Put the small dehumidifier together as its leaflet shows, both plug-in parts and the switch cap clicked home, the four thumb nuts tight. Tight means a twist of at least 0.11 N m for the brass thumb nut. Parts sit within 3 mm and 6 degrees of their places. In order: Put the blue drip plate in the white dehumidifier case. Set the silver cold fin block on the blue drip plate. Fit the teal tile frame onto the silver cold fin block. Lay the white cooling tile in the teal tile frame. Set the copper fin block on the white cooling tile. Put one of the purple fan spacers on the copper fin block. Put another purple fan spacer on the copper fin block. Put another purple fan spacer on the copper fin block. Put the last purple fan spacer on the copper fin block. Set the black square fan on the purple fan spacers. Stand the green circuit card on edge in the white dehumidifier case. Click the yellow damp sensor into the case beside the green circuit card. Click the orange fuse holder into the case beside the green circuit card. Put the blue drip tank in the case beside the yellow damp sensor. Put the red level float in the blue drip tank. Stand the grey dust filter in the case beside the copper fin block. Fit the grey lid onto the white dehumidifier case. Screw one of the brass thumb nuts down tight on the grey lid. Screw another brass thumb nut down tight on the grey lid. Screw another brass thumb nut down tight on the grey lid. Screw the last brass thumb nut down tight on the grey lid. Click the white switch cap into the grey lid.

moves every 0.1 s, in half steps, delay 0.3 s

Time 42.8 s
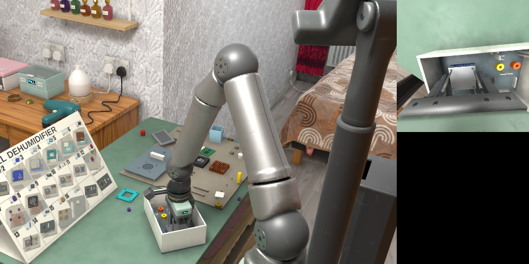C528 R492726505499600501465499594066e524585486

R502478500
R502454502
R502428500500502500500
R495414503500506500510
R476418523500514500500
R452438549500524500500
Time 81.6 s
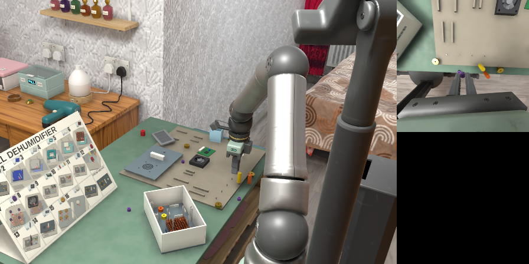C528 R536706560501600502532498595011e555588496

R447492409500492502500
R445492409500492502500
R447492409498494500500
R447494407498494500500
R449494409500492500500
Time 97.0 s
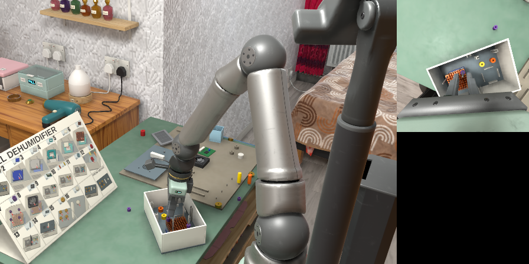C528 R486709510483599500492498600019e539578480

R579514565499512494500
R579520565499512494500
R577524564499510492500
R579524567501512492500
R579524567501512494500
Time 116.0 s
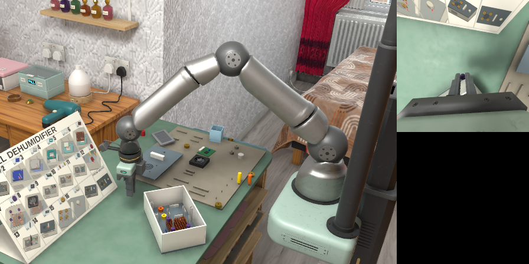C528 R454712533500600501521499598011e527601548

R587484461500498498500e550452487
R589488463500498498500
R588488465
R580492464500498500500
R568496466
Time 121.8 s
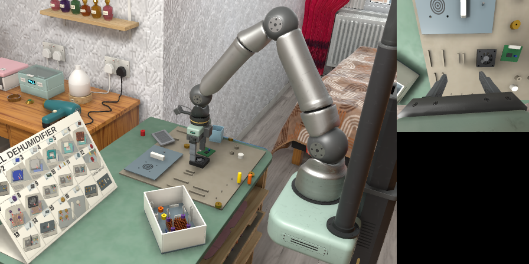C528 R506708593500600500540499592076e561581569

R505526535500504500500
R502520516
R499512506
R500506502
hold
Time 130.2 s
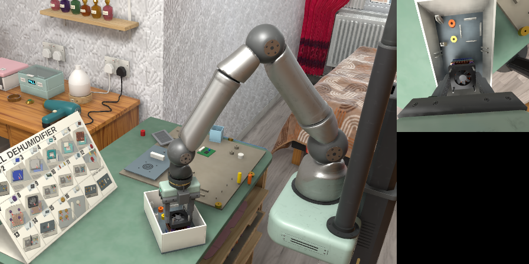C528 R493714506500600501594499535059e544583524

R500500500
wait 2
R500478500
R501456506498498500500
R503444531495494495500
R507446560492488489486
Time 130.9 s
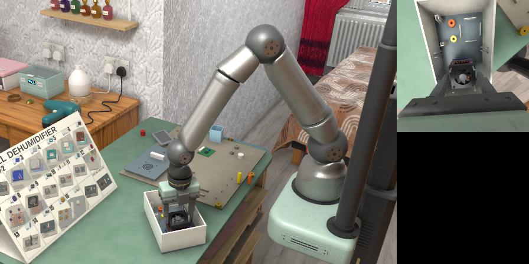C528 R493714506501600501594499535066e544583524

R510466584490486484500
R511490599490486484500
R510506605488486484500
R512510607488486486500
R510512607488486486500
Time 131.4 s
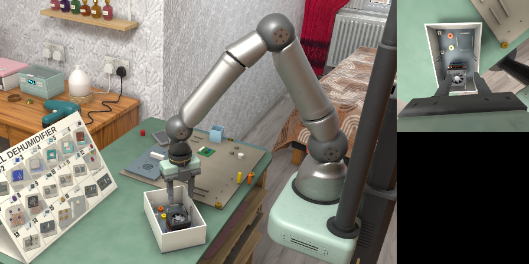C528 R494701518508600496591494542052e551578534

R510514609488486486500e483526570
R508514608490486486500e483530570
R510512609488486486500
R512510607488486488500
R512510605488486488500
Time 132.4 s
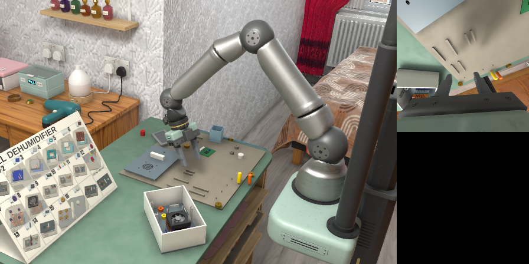C528 R501707577536590478573487567052e545593570

R510510605485488490500
R510512605485488490500
R511514603485488490500
R509518600483488489500
R508520596485490490500
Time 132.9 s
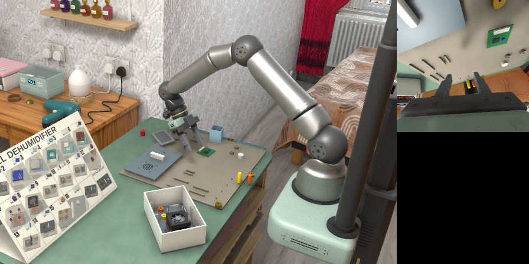C528 R504709606549582470563491577052e541610587

R505520574489494492500
R503518547493494495500
R503514523496496497500
R500510510
R501504504
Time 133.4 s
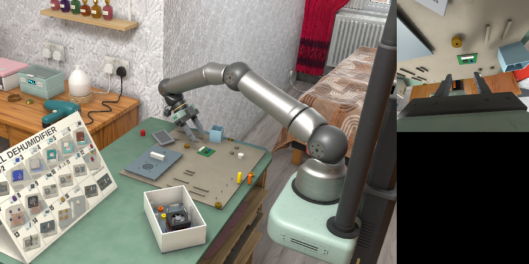C528 R507714632559572464555497583052e537637599

R500504500
hold
hold
hold
R507516497498498500500
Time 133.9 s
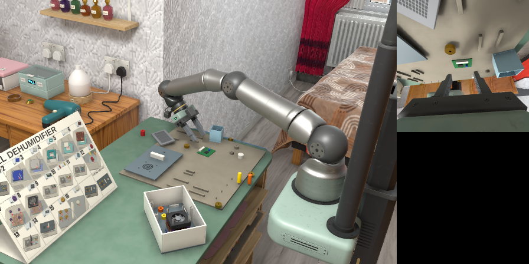C528 R507716636560571463554498584052e536644600

R511532494
R513538492
R513534492
R511526496
R507516497
R505510497
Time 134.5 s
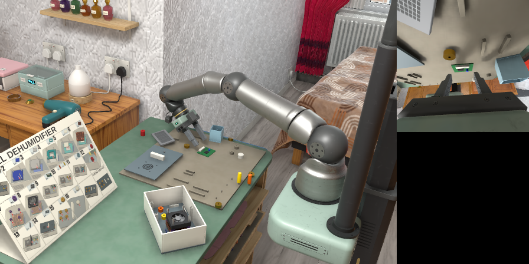C528 R509722634561570463553499585052e537645601

R502508498
hold
hold
R500498500500500500474
hold
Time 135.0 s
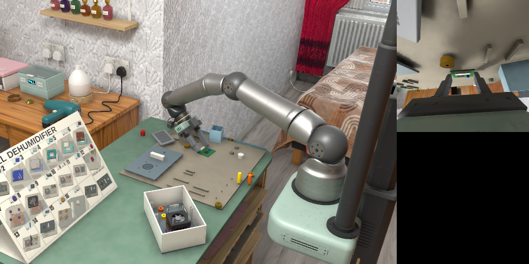C528 R511727633561571463553499585052e537645601

hold
hold
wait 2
R500482500
R500462500
R502438500
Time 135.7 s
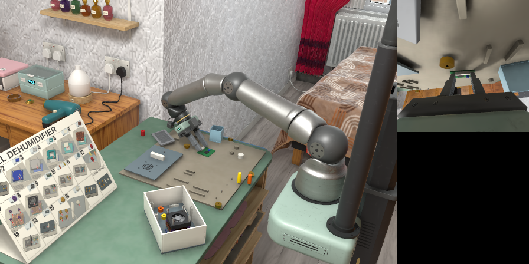C528 R511727633561571463553499585035e537645601

R502422498
R507410497e519436493
R513406492e525430494
R526410488
R537416483
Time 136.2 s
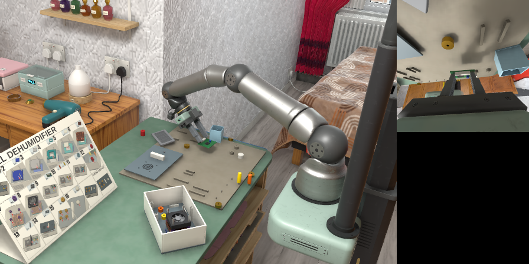C528 R511714633560571463553499585035e539635600

R541426480
R539440480
R531460482
R522476489
R513492494
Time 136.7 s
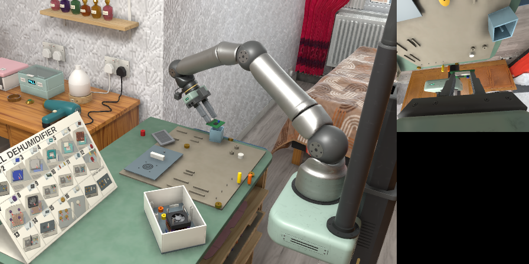C528 R519690629560571464553499585035e547613596

R507500497
R502502498
hold
hold
hold
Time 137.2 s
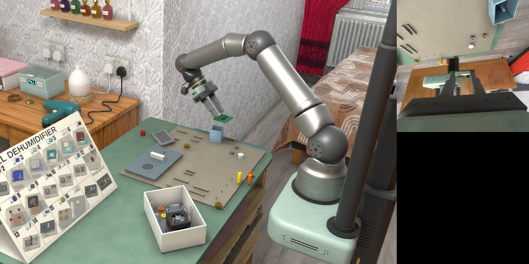C528 R524685626561571463553499585035e552606593

hold
R500498500e502506498
Re505512497
Re505516495
Re505518493
Re505522493
Re507524493
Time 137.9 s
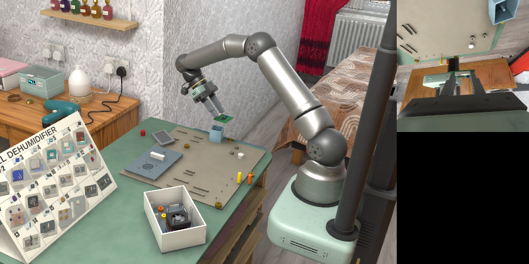C528 R525685626561571463553499585035e552607593

Re507526493
Re505528493
Re505528493
R500500500e505526493
Re503524494
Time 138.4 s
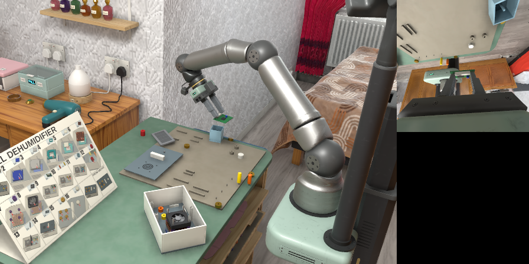C528 R524685626561571463553499585035e554613591

Re503522494
R500500500e503518496
R500502500e502512498
Re500506498
hold
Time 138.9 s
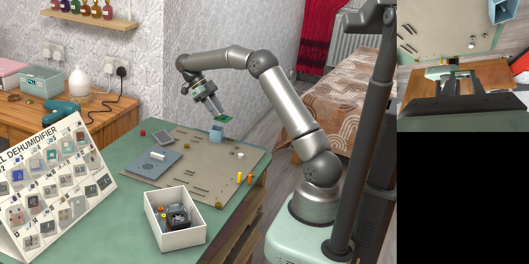C528 R524685626561571463553499585035e555620589

hold
hold
R492488485499498510500
R483478465497494520500
R471484439495492532500
R460500419492490537500
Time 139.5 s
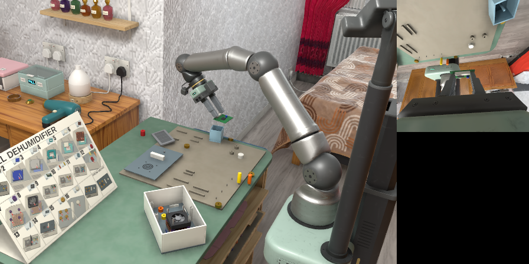C528 R524685626561571463553499585035e555622589

R457508411494488542500
R455516410494488542500
R455518412496488542500
R453518412498486542500
R453516412498486542500
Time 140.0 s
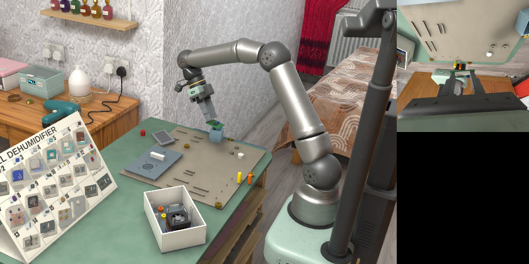C528 R516683609541584464543517589035e563609578

R453516412500486542500
R455516412502484543500
R457514411502484543500
R457514411504486541500
R457514409506486541500
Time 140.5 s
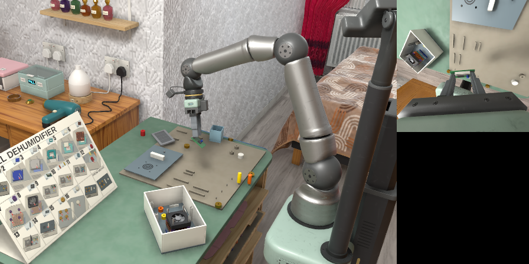C528 R503687584510594466521531593035e572599565

R457514411506484541500
R457512413506484541500
R455512412508486542500
R455514412510486542500
R454520414512486542500e498502502
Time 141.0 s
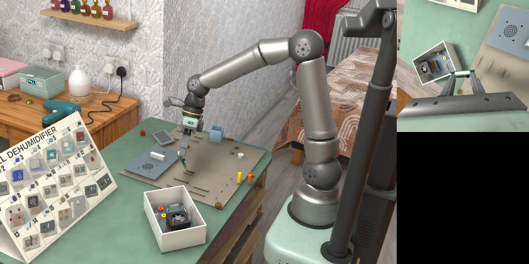C528 R491691559478593470494529595035e579593553

R456528418512488540500e485510530
R462546430512488538500
R474556447513490534500
R484548473508494526500
R494532489504496517500e467548582
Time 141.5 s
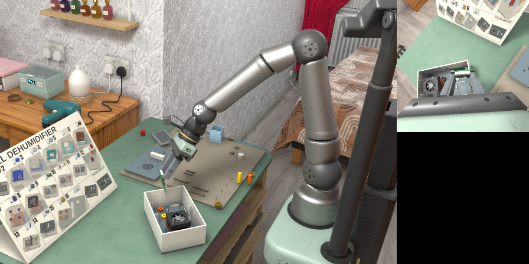C528 R478696535447581474473513595035e579592552

R499522496e482528540
R501514496e489516519
hold
hold
hold
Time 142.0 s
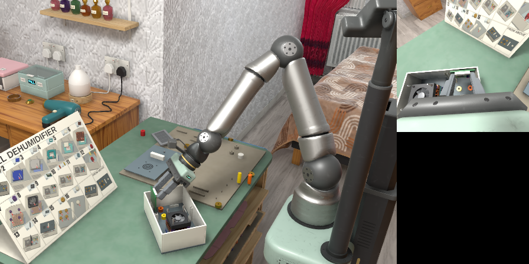C528 R475708527434571477466499594035e569604575

hold
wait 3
R502504500
R504508501
R504512501
R502514500
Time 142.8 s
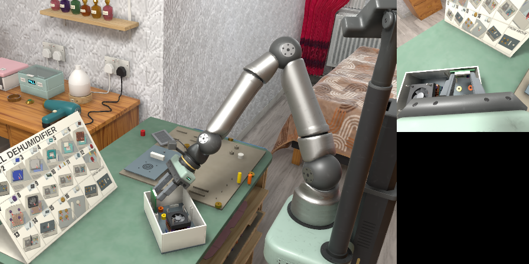C528 R475709527434571477466500594035e569605576

R500522498
R500528498
R500528500500498500500
R500524500
R500516500
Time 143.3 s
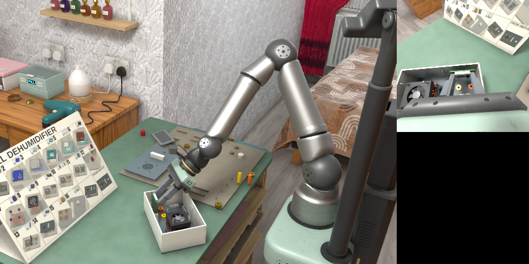C528 R475713527433571477466499594035e566608579

R500508500
hold
R500502500
hold
hold
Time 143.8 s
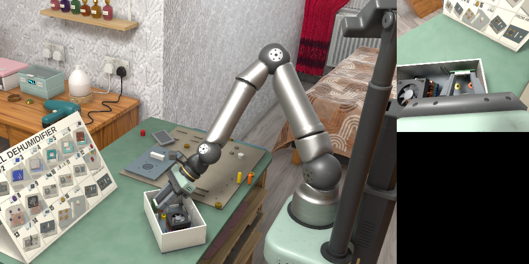C528 R475718527434571476466499594035e562613584

hold
R500500500500500500514
R500500500500500500507
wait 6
R502482500
R502464500
R500450498
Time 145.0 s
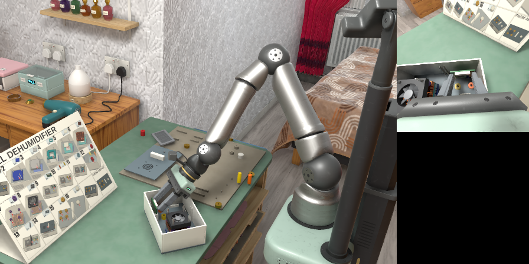C528 R475718527434571476465499594042e562613584

R498446498
R500456500
R500470502
R500482502
R500488500
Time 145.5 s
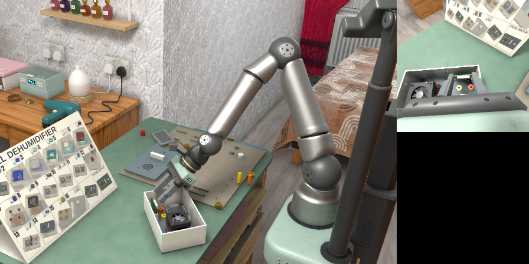C528 R476708527434571476466499594042e570604575

hold
hold
hold
hold
R500498500e507502495
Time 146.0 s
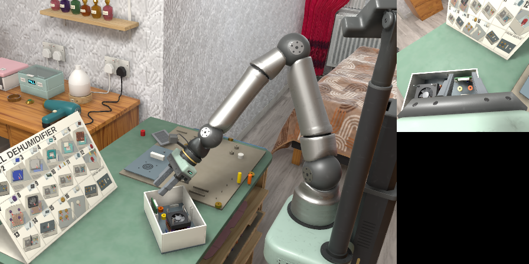C528 R476703527434571476465499594042e574601571

Re514504486
Re519506479
Re522508473
Re525512467
Re529514466
R500498500e530518462
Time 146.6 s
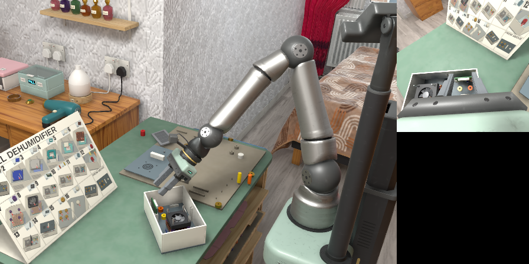C528 R476703527434571476466500594042e576602569

Re530520460
Re528522460
R500500500e526524461
Re523524465
Re519522470
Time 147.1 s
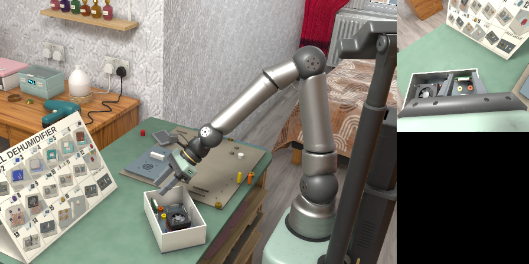C528 R476703527434571476465499594042e584606559

R500502500e514518476
Re511514483
hold
hold
hold
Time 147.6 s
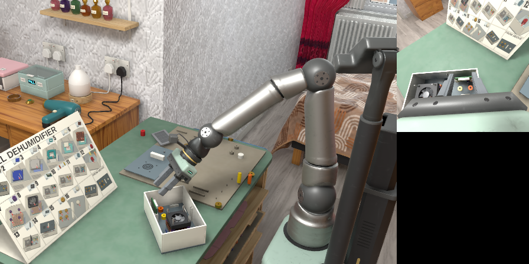C528 R476703527434571476466499594042e589612549

hold
R507492505502500498500
R517486511503500494500e522496461
R521484511503500492500e523498469
R522486515501500490488
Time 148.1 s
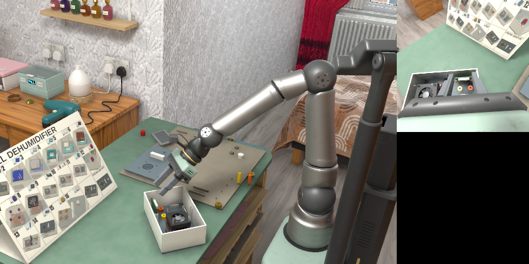C528 R476703527434571476465499594042e590613548

R540490528504502486500
R558496545507502481500
R568496557507502479500
R578502560510500475500
R587506564510500473500
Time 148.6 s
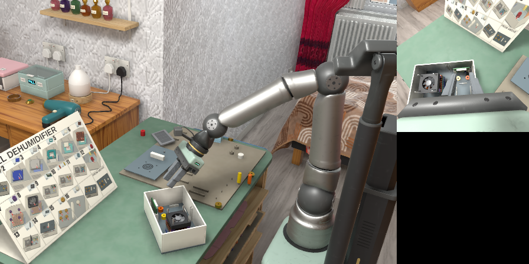C528 R484699533441578479466499594030e597612544

R593510565510502471500
R595514567510502471500e547508509
R591516566510502471500e538506502
R591516566510502471500e534506503
R593514567510502471500e534508503
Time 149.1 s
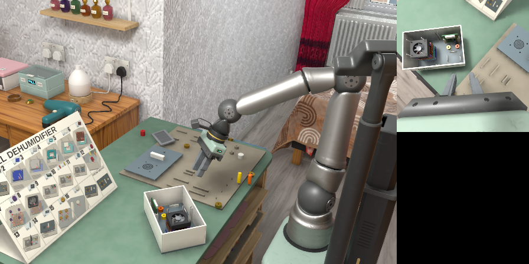C528 R508700550461591487467499594030e613614552

R593512565510502471500e531508499
R590514562510500471500e523506495
R577518552508500475500e513502494
R555518539505500483500e503500494
R535516523504500488500
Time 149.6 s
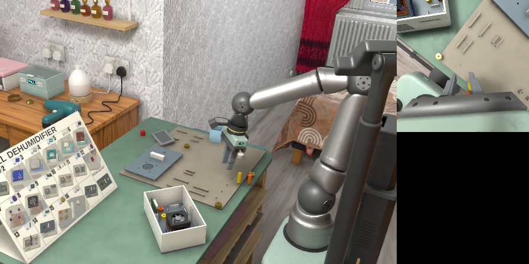C528 R533704568486599497469498595030e624616552

R516514513503500492500
R505510505
R502506500500500498500
hold
hold
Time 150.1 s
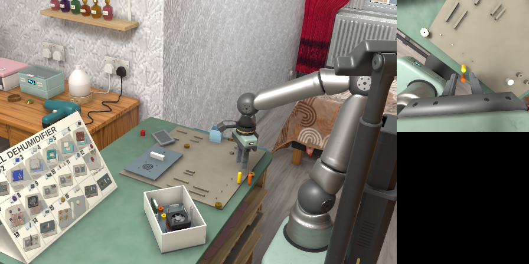C528 R544708576499600501469498595030e626617551

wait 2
R497518504
R495536505
R495542503
R498538502
R498528502e472492488
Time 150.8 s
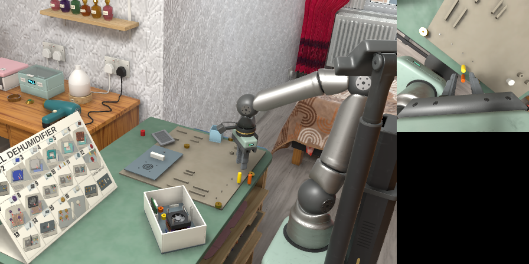C528 R544710576499600501469498595030e624616551

R498518502e477494489
R500512502
R500508500
R500504498
hold
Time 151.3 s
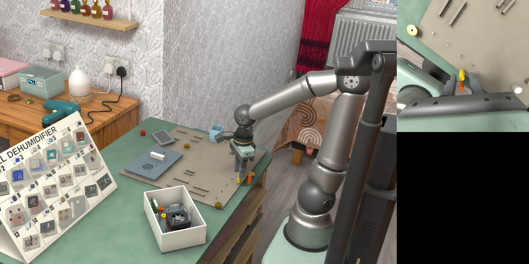C528 R543719577500600501469499595030e616614549

hold
R500500500500500500477
hold
hold
hold
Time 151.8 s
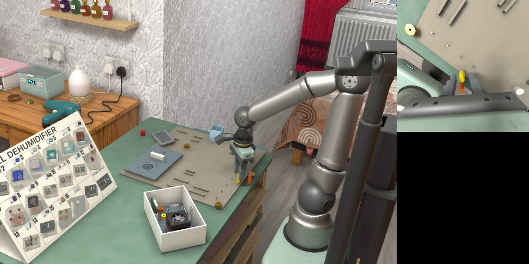C528 R543720577499600501469498595030e615614549

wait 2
R500482500
R494464497
R476454482
R455452463
R439460446
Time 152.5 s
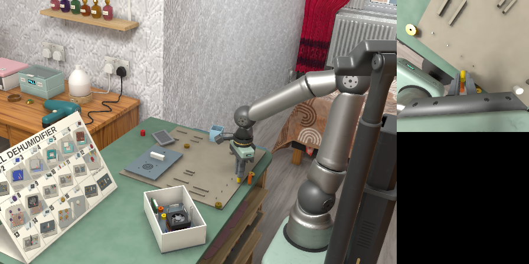C528 R543719576499600501469498595013e617614549

R430472439500498500500
R426480438
R428482439e439492479
R436484444498498500500e445494474
R445486451e451496462
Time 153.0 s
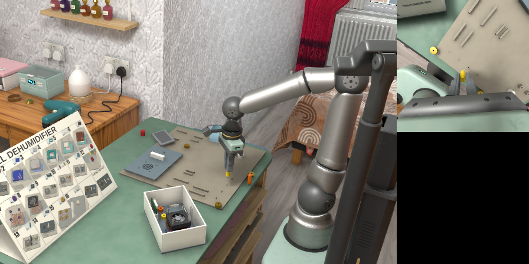C528 R530707566500600502469498595013e612613548

R459490463e465498464
R473492478
R487496490
hold
hold
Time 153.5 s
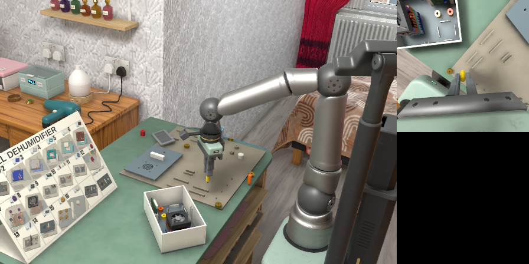C528 R513703552500600501467499595013e597612539

hold
hold
R480496483
R459490463
R441488449502498500500
R430486441
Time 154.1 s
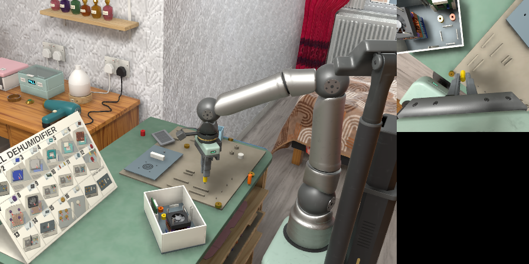C528 R512703550500600501468499595013e596612538

R423486434500498500500
R423490436
R423506436
R428526439498498502500
R451554460e446536441
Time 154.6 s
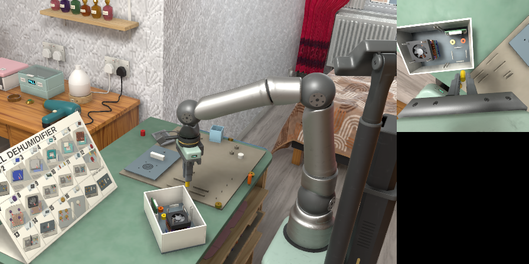C528 R495699536500600502466498594013e581614521

R478572485e462528458
R493562495e477516480
R500540502
R502524502
R500514502
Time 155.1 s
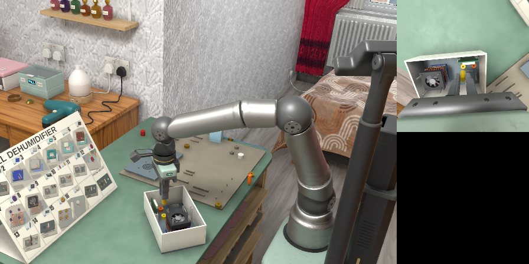C528 R480710524500600501465499594013e564624504

hold
hold
hold
hold
hold
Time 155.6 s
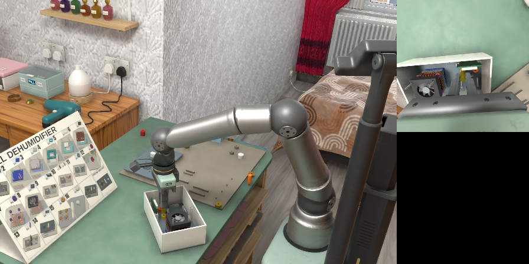C528 R480716524499600501465499594013e562625503

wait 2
R502504498
R504510499
R502512500
R502512500
R502514500
R500518500
R500520500
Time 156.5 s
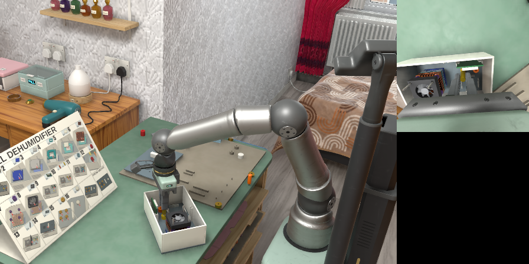C528 R480718524499600501466499594013e561625502

R500520500
R502518500
hold
hold
hold
